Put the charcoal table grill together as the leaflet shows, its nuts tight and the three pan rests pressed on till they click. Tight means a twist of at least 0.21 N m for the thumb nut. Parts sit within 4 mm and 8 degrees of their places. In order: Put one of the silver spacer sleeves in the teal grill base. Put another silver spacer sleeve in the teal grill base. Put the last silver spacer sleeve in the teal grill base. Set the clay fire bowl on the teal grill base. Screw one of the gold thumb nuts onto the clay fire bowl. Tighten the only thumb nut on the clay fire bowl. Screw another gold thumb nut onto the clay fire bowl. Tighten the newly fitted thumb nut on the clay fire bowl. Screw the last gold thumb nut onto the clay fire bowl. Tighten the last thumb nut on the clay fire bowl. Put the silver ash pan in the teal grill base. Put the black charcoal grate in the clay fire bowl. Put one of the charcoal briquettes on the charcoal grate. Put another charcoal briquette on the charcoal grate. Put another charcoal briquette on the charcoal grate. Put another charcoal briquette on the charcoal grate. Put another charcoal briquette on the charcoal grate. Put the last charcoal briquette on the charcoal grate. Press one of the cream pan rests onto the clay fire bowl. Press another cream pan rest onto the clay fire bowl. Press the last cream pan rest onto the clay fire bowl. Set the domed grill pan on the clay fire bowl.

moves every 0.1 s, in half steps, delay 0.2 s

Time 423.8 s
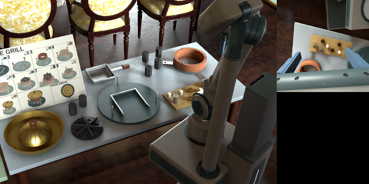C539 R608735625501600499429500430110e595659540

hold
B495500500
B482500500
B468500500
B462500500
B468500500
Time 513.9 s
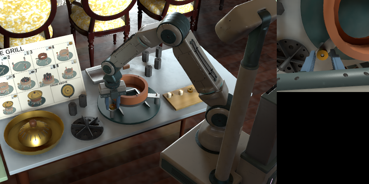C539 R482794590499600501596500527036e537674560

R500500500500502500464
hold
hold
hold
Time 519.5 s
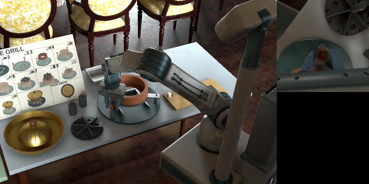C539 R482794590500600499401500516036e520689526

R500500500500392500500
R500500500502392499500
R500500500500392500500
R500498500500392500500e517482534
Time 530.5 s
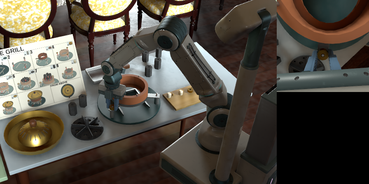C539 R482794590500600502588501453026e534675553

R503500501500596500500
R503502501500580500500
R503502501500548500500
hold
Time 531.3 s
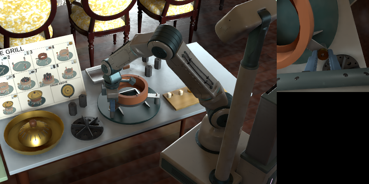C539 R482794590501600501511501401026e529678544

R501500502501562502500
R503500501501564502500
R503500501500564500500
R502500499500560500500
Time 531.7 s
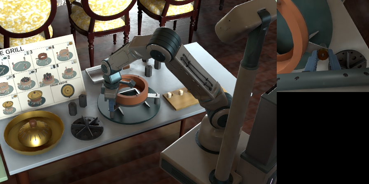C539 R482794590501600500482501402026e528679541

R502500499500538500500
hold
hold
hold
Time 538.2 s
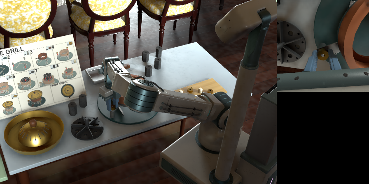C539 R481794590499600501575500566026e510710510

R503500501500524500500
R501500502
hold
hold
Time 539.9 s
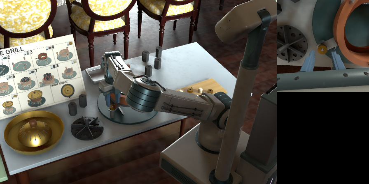C539 R482788590499600501583500556038e513706509

R574464538499462498504
R589488543499462498500
R592500544500462500500e521458537
R592504544500460500500
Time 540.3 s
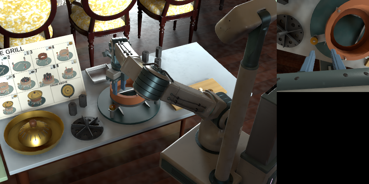C539 R491772595499600501565500576042e519695513

R590502545500460500500
R590502549500462500500
R589504550500462500500
R590506549501462497500
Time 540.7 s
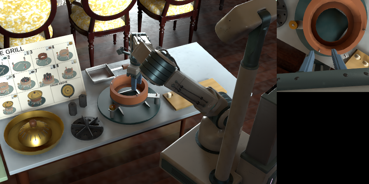C539 R510773604498600500541501591042e524686522

R592506548501462497500
R591504547500462500500e531470563
R589502548500460500500
R588504546502460499500
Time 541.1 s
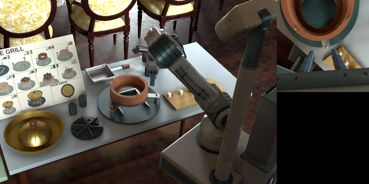C539 R529774614499600500515501599042e530678535

R586504547502462499500
R589502548500462500500
R591502547500462500500
R587514544500462500500
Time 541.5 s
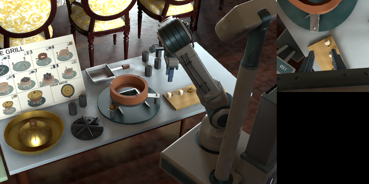C539 R547775624498600499486500599042e538672549

R578532541502462499500
R562558534502460499500
R548576527500462500500e501524580
R535580518499472498500
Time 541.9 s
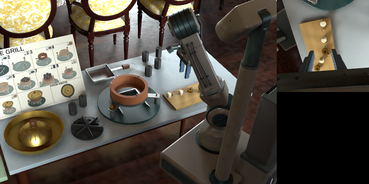C539 R565778633498600499460500591042e546669564

R526572512502482499500
R517552504
R510532501500498500500
R503514501
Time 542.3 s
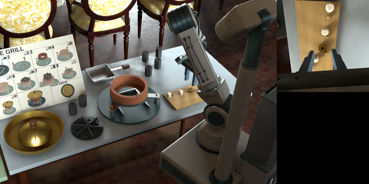C539 R573792637499600498442501582042e546675579

hold
R500500500
hold
hold
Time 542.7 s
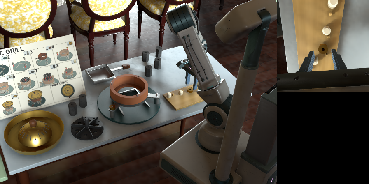C539 R574798638499600498440501580042e546677583

R500504500
R500510500
R500520500
R498524501
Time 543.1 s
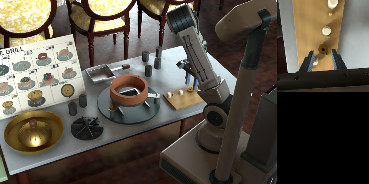C539 R574798638499600499440501580042e546677583

R498526501
R498524501503498501500
R498520501
R497514499
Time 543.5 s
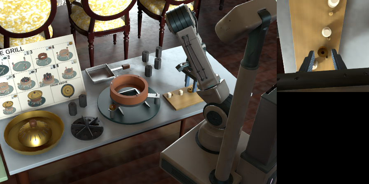C539 R574803638499600498440501580042e546679587

R498508501
R500502500
hold
R500498500500500500460
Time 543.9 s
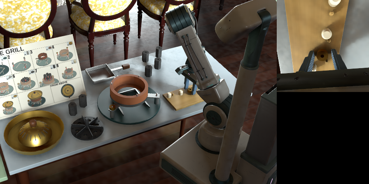C539 R574806638499600500440500580042e546681589

R500500500500500500460
R500500500500500500474
hold
hold
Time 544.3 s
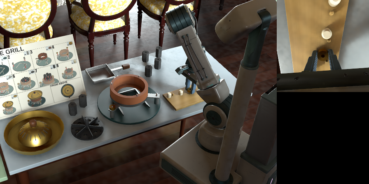C539 R574806638499600500440500580026e546680588

hold
R500496500
R500490500
R498480501
R498470501500498500500
R500462500500486500500
R502456499500472500500
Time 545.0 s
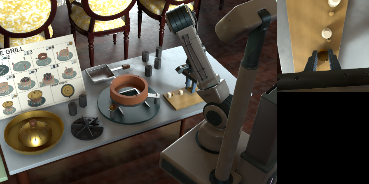C539 R574804638499600500440500580026e546679587

R503454501499464498500
R503454501499462498500
R500456500500460500500
R503456501500460500500e523476473
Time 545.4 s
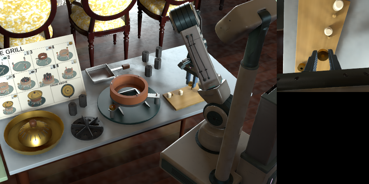C539 R574795638499600500427500569026e549674581

R503456501498460501500
R498456501498460501500
R497454499500460500500
R493454500500460500500
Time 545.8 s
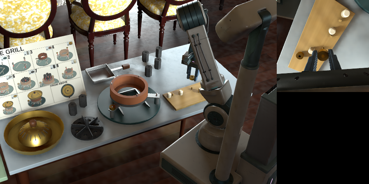C539 R574786638500600499411500545026e555669575

R484460501500460500500
R474466504500460500500
R466476502499460498500
R459484502500460500500
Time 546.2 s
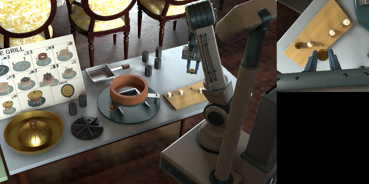C539 R573777638500600499402500517026e561665570

R455494504500460500500
R457498506500460500500
R455500504500460500500
R454500503498460501500
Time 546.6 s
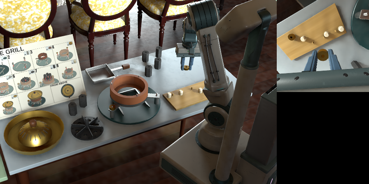C539 R565773639500600499401500488026e562664567

R454500503500460500500
R455500504501460502500
R454498503501460502500e486506500
R454498503500460500500
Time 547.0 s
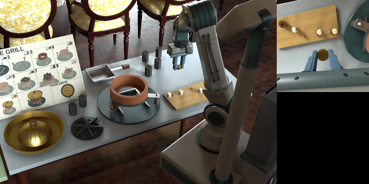C539 R556773640501600499408500460026e560665568

R454500503500460500500
R458502505500460500500
R458502505500460500500
R455500504500460500500
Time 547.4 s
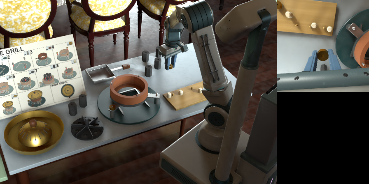C539 R546773640501600499424500435026e558666568

R453498504500460500500
R454498503499460503500
R454498503498460501500
R455498504500462500500
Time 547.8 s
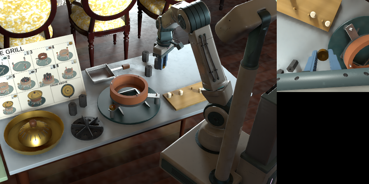C539 R537773641501600499446500416026e555667570

R455500504500460500500
R455500504501460502500
R457500503501460502500
R456500502500460500500
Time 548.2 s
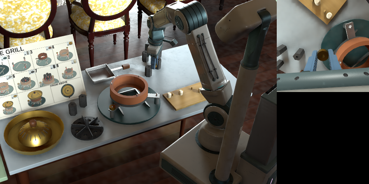C539 R527773642501600499472500404026e553669572

R454500503500460500500
R455502504500460500500
R457500506501460502500
R457498506501460502500
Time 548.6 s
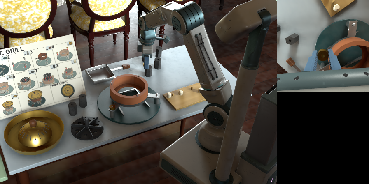C539 R518773643501600500501500400026e550671574

R457498506500460500500
R457498506500460500500e478516509
R454498506500460500500
R453500504500462500500
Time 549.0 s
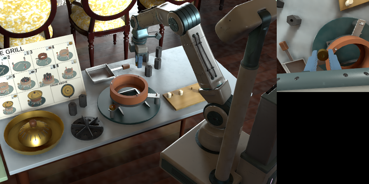C539 R509773644501600500530500405026e547673577

R455502504500462500500
R455502504501460502500
R455502504501460502500
R455504504500460500500
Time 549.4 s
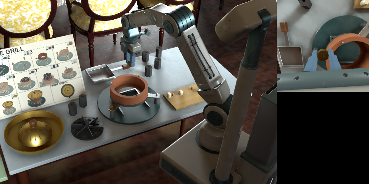C539 R500773645501600500553499415026e543677579

R457510506500460500500
R461518506500460500500
R472528504501460502500
R482536502501460502500
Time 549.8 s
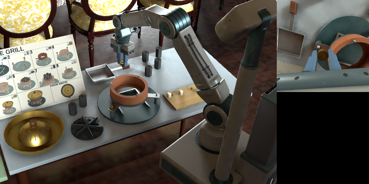C539 R490774646501600501578500437026e539681583

R491542501500460500500
R496542500500462500500
R497540499500474500500
R500532500500486500500
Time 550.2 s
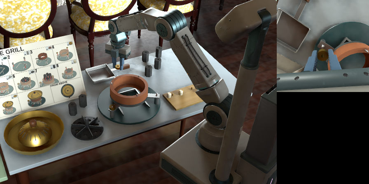C539 R486782647501600501592500462026e537685587

R501524497
R501514497
hold
hold
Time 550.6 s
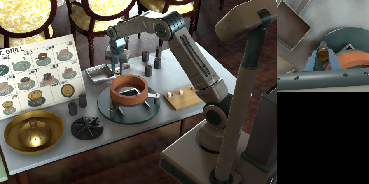C539 R485788647501600501597500474026e536688589

R500500500
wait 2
R500502500
R500504500
R500506500
R500506500
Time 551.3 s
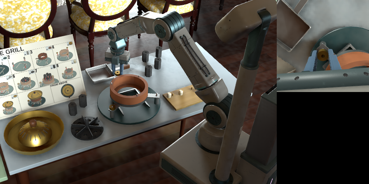C539 R485789647500600501597500474026e536688589

R500506500
R500508500
R502510499
R502514499
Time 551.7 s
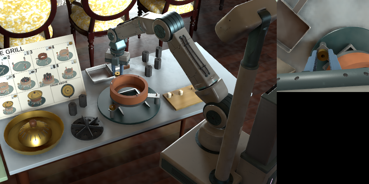C539 R485791647500600501597500474026e536689590

R502510499
R502508499
R500506500
hold
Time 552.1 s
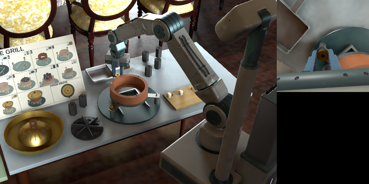C539 R485793647501600501597500474026e535689590

hold
R501504502500530500500e489504490
R501504502500564500500
R500504500500592500500
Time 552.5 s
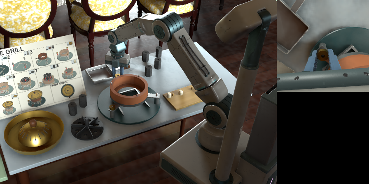C539 R485794647500600501596500473026e535689590

R500504500500604500500
R498504501500610500500
R498504501500612500500e468512475
R498504501500614500500
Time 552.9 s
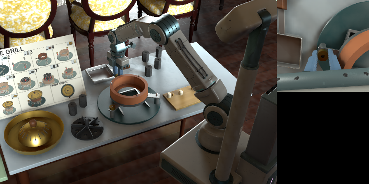C539 R486794646501600501559500420025e532690587

R498504501499614498500
R498504501499614498500
R498504501500612500500
R497504502500612500500e470518474
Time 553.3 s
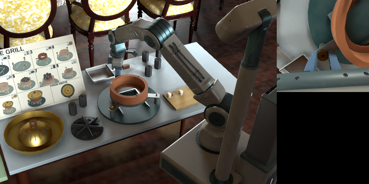C539 R486794646501600500483500401026e526692582

R498504504500612500500
R498504504502614499500
R498504504502614499500
R499504506502612499500
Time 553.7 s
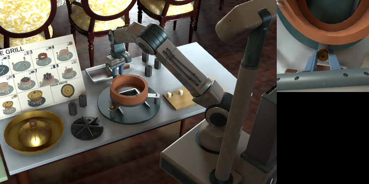C539 R486794646501600498418500443025e520695577

R499504506502612499500e472528478
R500504504502614499500
R500504504502614499500
R500504504502612499500
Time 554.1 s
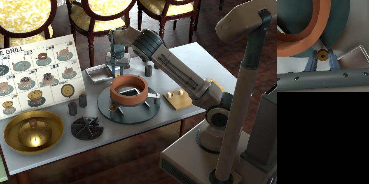C539 R485794646500600498400500510025e516699572

R499504503501612497500e474530481
R499502503499612498500
R499502503500614500500
R499502503502614499500e479532485
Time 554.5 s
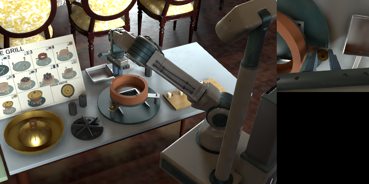C539 R485794646499600499446501584025e511704569

R502502503502610499500
R502502503500598500500
R502502503500582500500e485524491
R502502503502550499500
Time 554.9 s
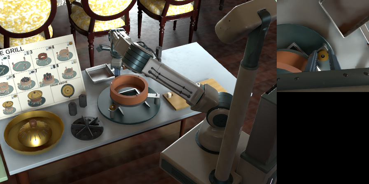C539 R485794646499600500522501598025e507709565

R501502502
R501502502500504500500
hold
R501502502500502500514
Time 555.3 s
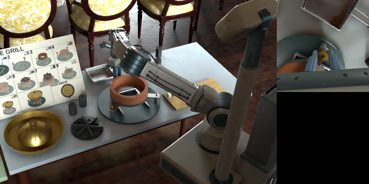C539 R485794646499600500549501587025e505712564

R501502502500500500511
hold
hold
R500500500500496500500
R500498500500472500500
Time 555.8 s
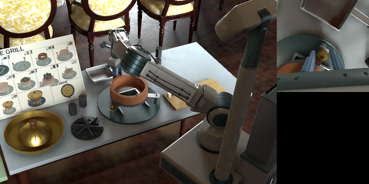C539 R485794647499600500550501587036e505712564

R500498500500442500500
R502498499500416500500
R500500500500402500500e514480510
R500500500500396500500
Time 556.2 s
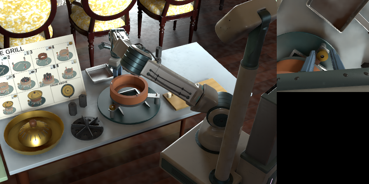C539 R485794647499600500538501593036e506711565

R500500500500394500500
R500498500500394500500
R502498499500394500500e519478514
R500500500500394500500
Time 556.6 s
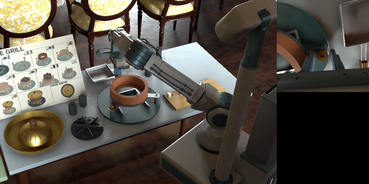C539 R485794646499600499460501592036e510706568

R500500500498394501500
R501500502498394501500e519480519
R502500499500394500500
R499500498500394500500
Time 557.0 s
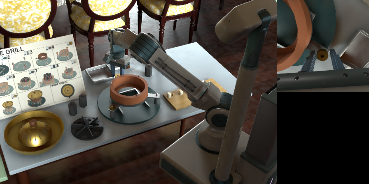C539 R485794646500600499407501538036e514701571

R500498500500394500500
R501498502500394500500
R500500500500396500500e521486518
R500500500500396500500
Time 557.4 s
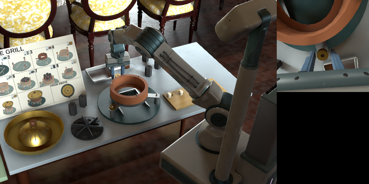C539 R485794646501600499404500472036e518697575

R500500500498394501500
R503498501498394501500
R501500502500394500500e522488519
R500500500500394500500
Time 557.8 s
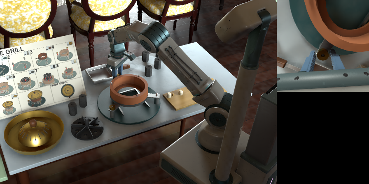C539 R485794646502600500450500414036e523694579

R499502498500394500500
R501500502500396500500
R501500502500396500500e522494519
R500500500498394501500
